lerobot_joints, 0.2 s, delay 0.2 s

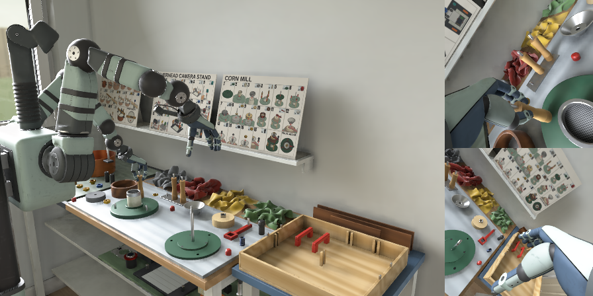R joints 170 -4 -68 115 -54 -31 -23, 369 -425 372, 0 0 -100, 100 0 0, 81, tips 13 -10 103, 18 89 104, 3 89 105, -11 90 102. L joints 136 5 21 117 16 16 -5, 512 114 124, 0 0 -100, -99 17 0, 12, tips 14 -26 104, 20 -48 105, 4 -53 105, -8 -36 47. Torso joints 786. Base. Camera -375 -1211 657, 70 66 -25, 68 -73 -1
{"right_j1.pos": 169.6, "right_j2.pos": -3.5, "right_j3.pos": -67.7, "right_j4.pos": 115.0, "right_j5.pos": -54.2, "right_j6.pos": -30.7, "right_j7.pos": -22.8, "right_grip.pos": 100, "right_thumb_x.pos": 12.5, "right_thumb_y.pos": -10.3, "right_thumb_z.pos": 103.3, "right_index_x.pos": 17.8, "right_index_y.pos": 89.0, "right_index_z.pos": 104.3, "right_middle_x.pos": 3.3, "right_middle_y.pos": 89.5, "right_middle_z.pos": 105.3, "right_ring_x.pos": -10.6, "right_ring_y.pos": 89.9, "right_ring_z.pos": 102.2, "left_j1.pos": 136.5, "left_j2.pos": 5.3, "left_j3.pos": 20.6, "left_j4.pos": 117.0, "left_j5.pos": 16.1, "left_j6.pos": 16.2, "left_j7.pos": -4.7, "left_grip.pos": 15, "left_thumb_x.pos": 13.8, "left_thumb_y.pos": -25.5, "left_thumb_z.pos": 104.4, "left_index_x.pos": 19.8, "left_index_y.pos": -47.8, "left_index_z.pos": 105.3, "left_middle_x.pos": 4.2, "left_middle_y.pos": -53.0, "left_middle_z.pos": 105.1, "left_ring_x.pos": -8.3, "left_ring_y.pos": -35.8, "left_ring_z.pos": 46.8, "t1.pos": 785.9, "forward.pos": 0.0, "left.pos": 0.0, "turn_left.pos": 0.0}

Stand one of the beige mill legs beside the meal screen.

{"right_j1.pos": 169.6, "right_j2.pos": -3.5, "right_j3.pos": -67.7, "right_j4.pos": 115.0, "right_j5.pos": -54.2, "right_j6.pos": -30.7, "right_j7.pos": -22.8, "right_grip.pos": 100, "right_thumb_x.pos": 12.5, "right_thumb_y.pos": -10.2, "right_thumb_z.pos": 103.3, "right_index_x.pos": 17.8, "right_index_y.pos": 89.0, "right_index_z.pos": 104.3, "right_middle_x.pos": 3.3, "right_middle_y.pos": 89.5, "right_middle_z.pos": 105.3, "right_ring_x.pos": -10.6, "right_ring_y.pos": 89.9, "right_ring_z.pos": 102.2, "left_j1.pos": 135.7, "left_j2.pos": 5.2, "left_j3.pos": 20.4, "left_j4.pos": 116.8, "left_j5.pos": 16.0, "left_j6.pos": 16.8, "left_j7.pos": -4.8, "left_grip.pos": 0, "left_thumb_x.pos": 12.8, "left_thumb_y.pos": -47.5, "left_thumb_z.pos": 96.4, "left_index_x.pos": 17.0, "left_index_y.pos": -36.8, "left_index_z.pos": 100.4, "left_middle_x.pos": 4.7, "left_middle_y.pos": -42.4, "left_middle_z.pos": 100.2, "left_ring_x.pos": -8.2, "left_ring_y.pos": -35.4, "left_ring_z.pos": 47.2, "t1.pos": 785.9, "forward.pos": -0.2, "left.pos": 0.0, "turn_left.pos": 0.0}
